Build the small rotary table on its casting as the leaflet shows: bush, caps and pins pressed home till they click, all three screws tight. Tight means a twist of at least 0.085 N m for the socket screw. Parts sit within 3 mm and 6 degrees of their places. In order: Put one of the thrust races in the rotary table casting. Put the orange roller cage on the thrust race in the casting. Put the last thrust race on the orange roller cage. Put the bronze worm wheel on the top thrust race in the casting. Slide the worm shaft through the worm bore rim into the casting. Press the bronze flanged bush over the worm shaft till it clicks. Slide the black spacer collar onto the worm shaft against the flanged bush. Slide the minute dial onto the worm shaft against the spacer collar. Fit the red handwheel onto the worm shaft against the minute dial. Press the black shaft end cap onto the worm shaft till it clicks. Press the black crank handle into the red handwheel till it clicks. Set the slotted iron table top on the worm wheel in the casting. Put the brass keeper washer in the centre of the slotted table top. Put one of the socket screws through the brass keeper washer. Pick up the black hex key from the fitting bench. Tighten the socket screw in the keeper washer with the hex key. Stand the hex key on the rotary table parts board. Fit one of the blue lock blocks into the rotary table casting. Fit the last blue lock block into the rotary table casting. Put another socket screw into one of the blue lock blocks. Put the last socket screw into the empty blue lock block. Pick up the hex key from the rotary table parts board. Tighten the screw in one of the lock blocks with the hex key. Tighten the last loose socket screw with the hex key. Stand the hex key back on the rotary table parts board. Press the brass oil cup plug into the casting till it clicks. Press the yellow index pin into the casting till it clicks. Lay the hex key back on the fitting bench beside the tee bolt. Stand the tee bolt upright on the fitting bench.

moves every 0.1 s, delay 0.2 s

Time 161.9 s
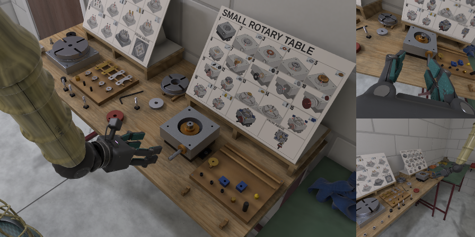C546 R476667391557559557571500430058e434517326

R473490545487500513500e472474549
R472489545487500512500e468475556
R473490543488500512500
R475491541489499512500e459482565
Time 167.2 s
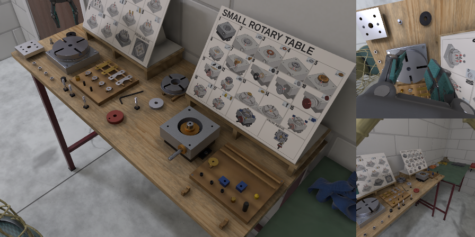C546 R388658546500600500593500536058e374533447

R486521546501486500500e515555526
R488523543501487500500e510556524
R491525529501491500500
R495525515501496500500e505530511
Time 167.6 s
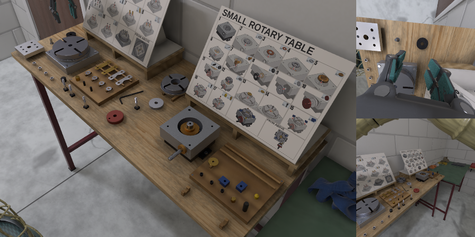C546 R381665566500600499582500558058e378553459

R498526504e511523505
R501525501
R500519500501500500500
R498510500
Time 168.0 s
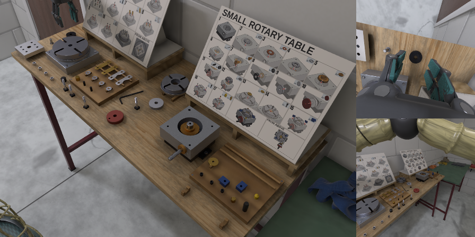C546 R378676575500600499576501564058e380570465

R499504499
hold
R501500500
R500500500
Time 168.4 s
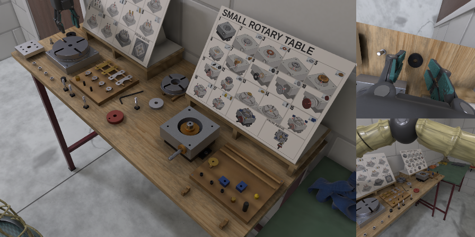C546 R378682575500600500576500565058e381573466

hold
hold
hold
hold
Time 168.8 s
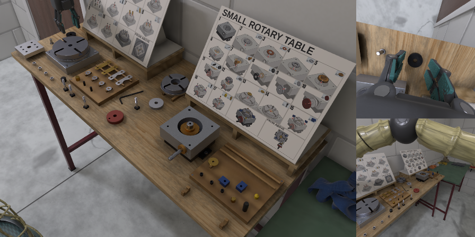C546 R378682575500600500576500564058e381573466

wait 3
R499502500
R499505500
R500509499
R500511499
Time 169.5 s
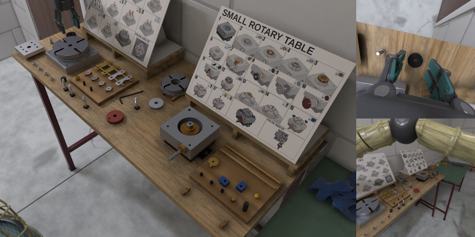C546 R378683575500600500576500564058e381573466

R500513499
R500513499
R499511499
R499507500
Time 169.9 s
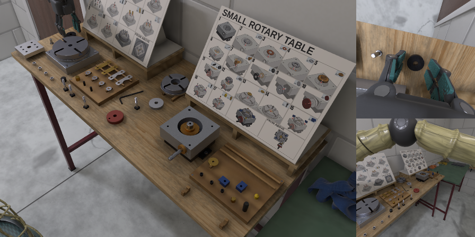C546 R378688574500600500576500564058e381575467

hold
hold
hold
R500500500500500500460
R500500500500500500460
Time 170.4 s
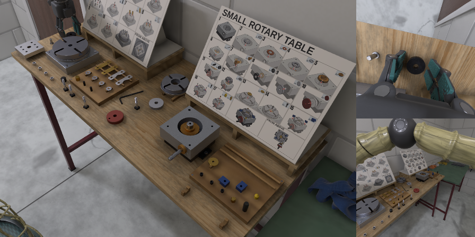C546 R378690574500600500576500564058e380577467

R500500499500500500460
R500499499500500500460
R500499500500500500490
R500499500500500500490
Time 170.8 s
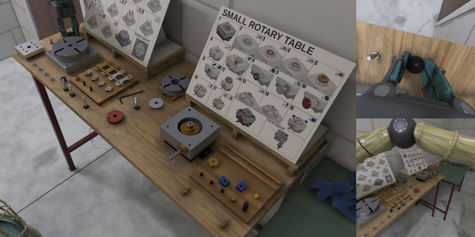C546 R378690574500600500576500564041e380577467

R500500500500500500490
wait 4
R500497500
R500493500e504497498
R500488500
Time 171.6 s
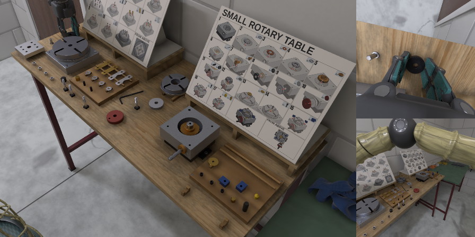C546 R378690574500600500576500564041e381577467

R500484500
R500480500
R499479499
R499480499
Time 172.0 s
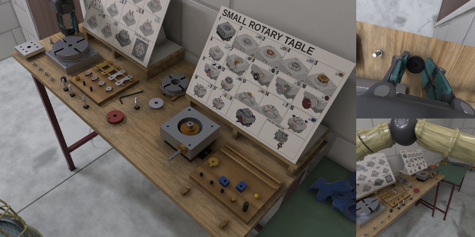C546 R378685574500600500576500564042e381575466

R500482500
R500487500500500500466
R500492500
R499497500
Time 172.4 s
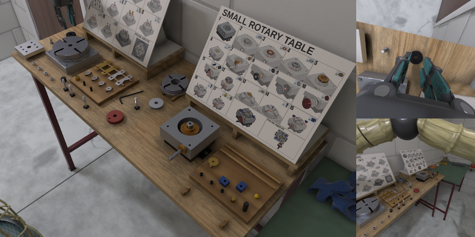C546 R378676574500600500576500564031e381569465

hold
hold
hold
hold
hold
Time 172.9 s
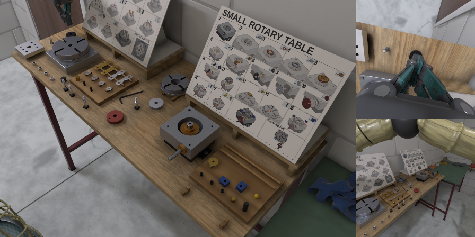C546 R378675574500600500576500564000e381568464

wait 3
R500499500
hold
R500500500500500500540
R500502500500500500540
R500504500500500500540
R500507499500500500540
R500509499500500500523
R500509500
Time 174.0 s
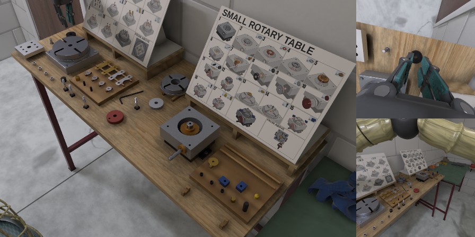C546 R378676574500600500576500564035e381568465

R501509500
R500511499e504508501
R500513499
R500514499
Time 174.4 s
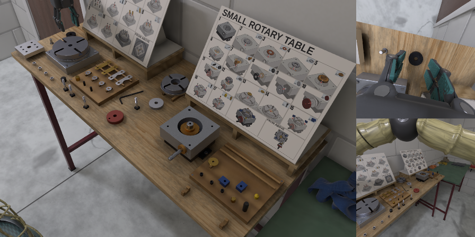C546 R378680574500600500576500564058e381571465

R500514500
R500513500
R500511500
R500508500
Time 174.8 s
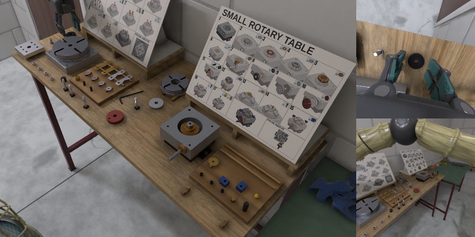C546 R378686574500600500576500564058e381575466

R500504500
R500501500
hold
hold
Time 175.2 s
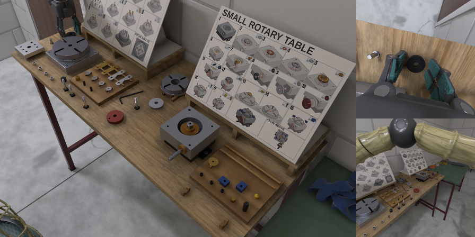C546 R378690574500600500576500565058e381577467

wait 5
R500500500500500500472
hold
hold
hold
hold
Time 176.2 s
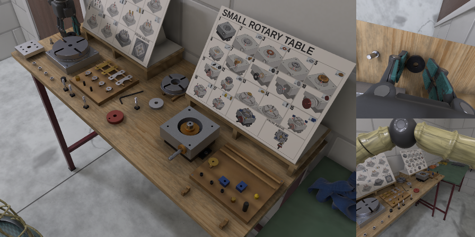C546 R378690574500600500576500564042e381577467

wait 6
R499499499
R499498500
R500496500
R500495500
R500495500
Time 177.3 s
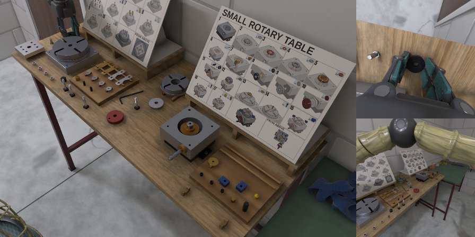C546 R378690574500600500576500564041e381577467

R500496500
R500497499
R500497499
hold
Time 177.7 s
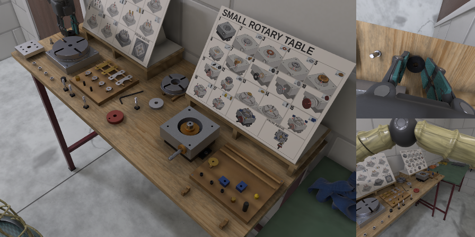C546 R378688574500600500576500565041e381576467

hold
R500500500
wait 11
R500499500
R500497500
R499495500
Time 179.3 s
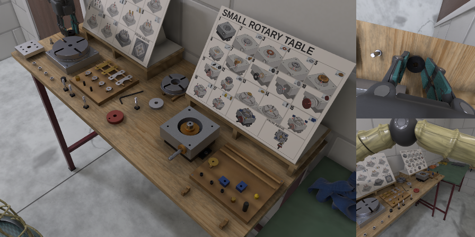C546 R378687574500600500576500564041e381575467

R499493500
R500491500
R500489500
R500488500
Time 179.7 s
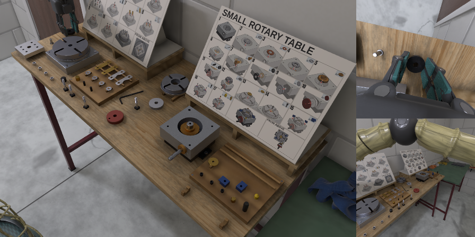C546 R378685574500600500576500564041e381574466

R500488500
R500488500
R500489499
R500490499e504496498
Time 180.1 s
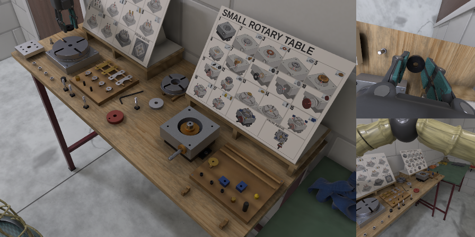C546 R378680574500600500576500564041e381571465

R500492500
R500495500
R500496500
hold
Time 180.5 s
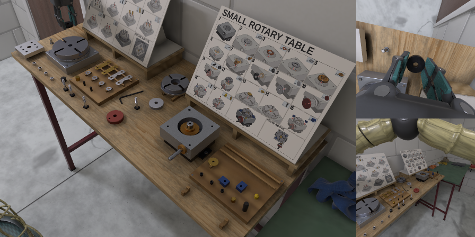C546 R378677574500600500576500565041e382569465

hold
hold
hold
hold
hold
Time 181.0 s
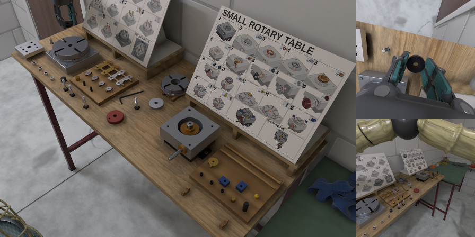C546 R378676574500600500576500564041e382569464

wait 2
R500498500
R500497500
R500495499
R500492498
R500489498
R500487498
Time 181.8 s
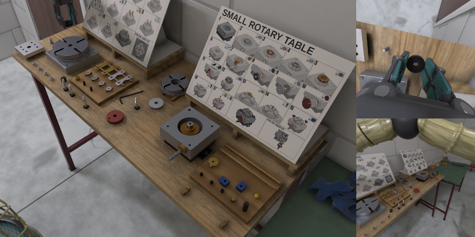C546 R378675574500600500576500565041e382568464

R500485498
R501484497
R502485494
R503485491
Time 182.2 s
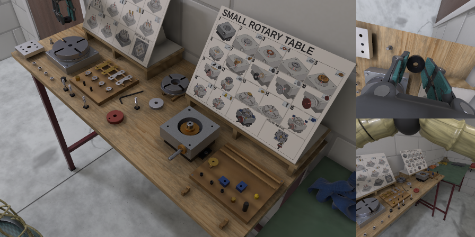C546 R378670573500600500576500564041e381564463

R507487483502502499500
R510490474503503498500e509466480
R513491468503503497500
R515494467503503497500
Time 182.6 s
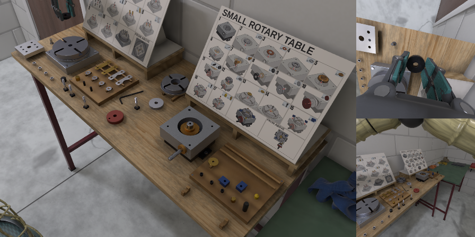C546 R380664569501600501577498564041e383556459

R515496467503503497500e506468477
R514497467503503497500
R515497467503504497500
R516497466503504497500e500473479
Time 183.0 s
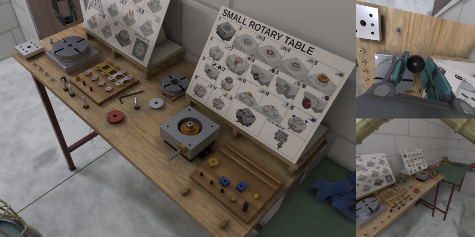C546 R386662555506600507580491560041e386540449

R515497466503503497500
R514497467503503497500
R513497468503503496500e493477482
R514497468503503496500
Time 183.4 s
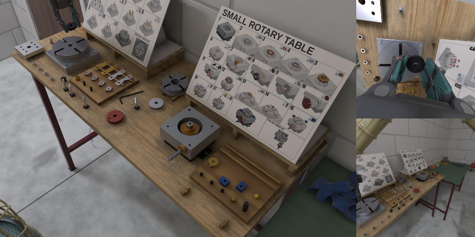C546 R393661540511599512582484555041e385528439

R515497467504504497500
R516498468504505498500
R516499468504505499500e485483487
R517501469504505499500
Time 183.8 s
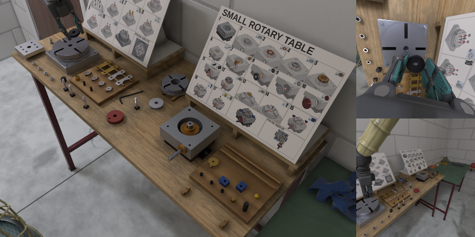C546 R399660526516597517584477549041e382518431

R518501470504506499500
R519501470504506499500e485488492
R519500469504506499500
R518501469504506499500e488491493
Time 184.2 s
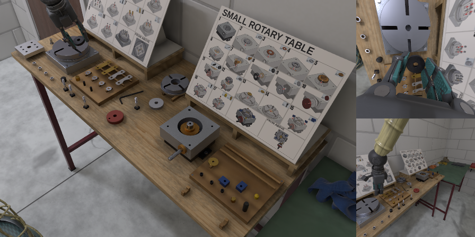C546 R407660512519595523587473541041e377512426

R519501470505507500500
R520502470505507500500
R520502470504506499500
R519502470504506499500
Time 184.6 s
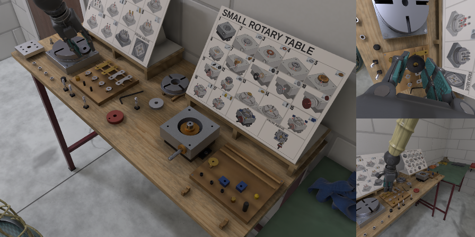C546 R415661499522594528591470530041e373507422

R518501471504507499500
R518501470505507499500
R519501469505506500500
R519502470505506500500e517496486
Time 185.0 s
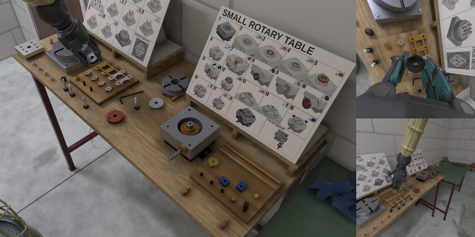C546 R424662486526591532593467519041e374505418

R519502470504506499500
R518502469504507499500
R518501470505507500500
R519501470505506500500
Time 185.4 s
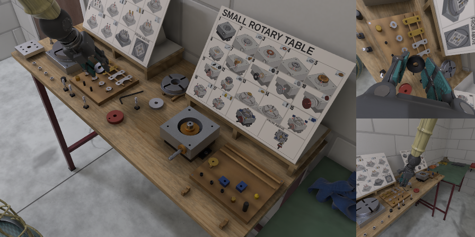C546 R433663472529589536594466508041e380503413

R520502469504506499500
R519502469504507499500
R517501470505507500500e520500481
R518500470505506500500
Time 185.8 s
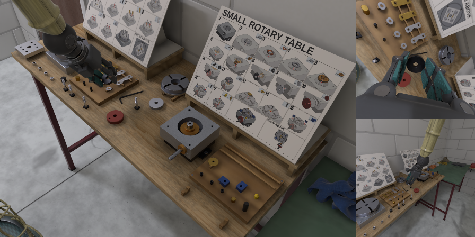C546 R441663459533586540594465496041e389502405

R519501469505506499500
R520502470505507499500
R519502470504507500500e523502478
R518501470504506500500
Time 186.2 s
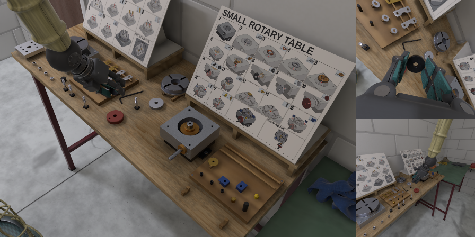C546 R450664445538582543593466484041e399502395

R517501472504506499500
R516502474504506499500e517504478
R513501479503504499500e514503480
R510500483502503500500e510502484
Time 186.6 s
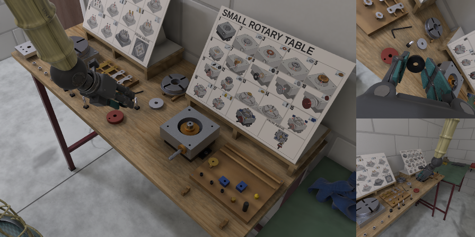C546 R458665433542579544590467473041e410503384

R506499490502502500500
R503499494501502499500
R501499497
hold
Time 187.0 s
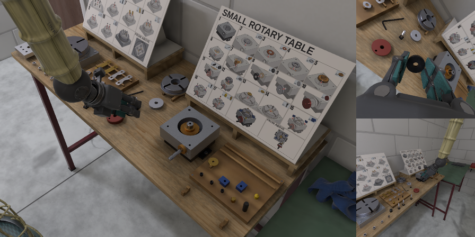C546 R463665425544577546589468467041e415505376

hold
R500500500
R500500501501500500500
R500500502
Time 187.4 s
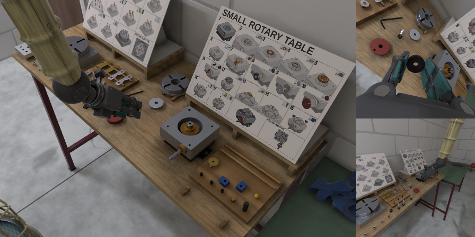C546 R463665424545577545588467466041e415504377

hold
hold
hold
R500500499501500500500
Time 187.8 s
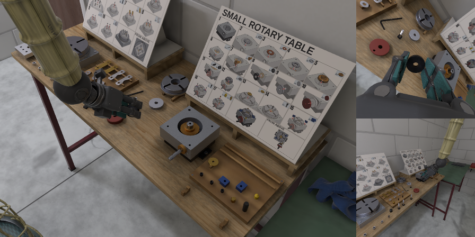C546 R463666425545576546588468466041e416505376

R501500496502501500500
R503501492504501499500
R505502488506502498500
R507503484508503498500
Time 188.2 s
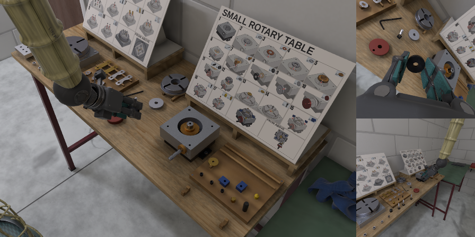C546 R464666423546575547588468465041e417505375

R508504481510503498500e526515464
R509503480511503498500
R510503480511504497500
R510504478511504497500
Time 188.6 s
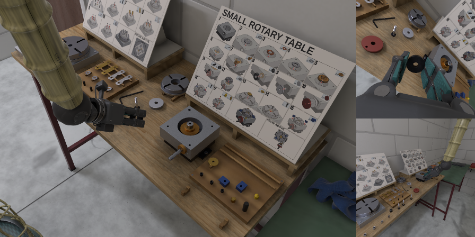C546 R467667416550568554586471457041e426510362

R509505478511504497500
R509505478511504497500e521525458
R509504479511504497500
R509503479511504497500
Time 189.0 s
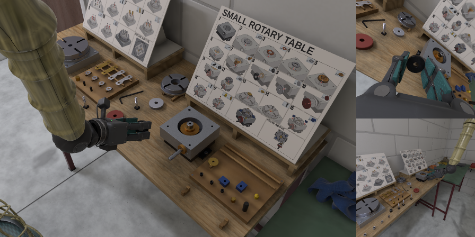C546 R471669407556556561582476448041e438520342

R510503479511504498500
R510504479511504498500
R510504480511504497500e511527464
R509504481510504497500
